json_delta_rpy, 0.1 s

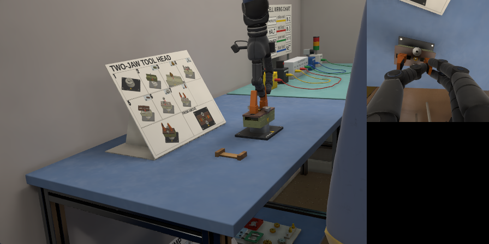R 791 -300 998, 8 -15 -98, 55 -82 17, 1, tips 0 -12 176, 15 9 178, -15 14 177. Camera -172 577 1233, 83 -50 -25, -53 -85 -7

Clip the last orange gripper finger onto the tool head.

{"arm": {"grip": 0.00, "thumb": {"thumb_x": 0.0, "thumb_y": -7.0, "thumb_z": 3.0}, "index": {"index_x": 0.0, "index_y": 2.0, "index_z": 1.0}, "middle": {"middle_x": 0.0, "middle_y": 9.0, "middle_z": 4.0}}}
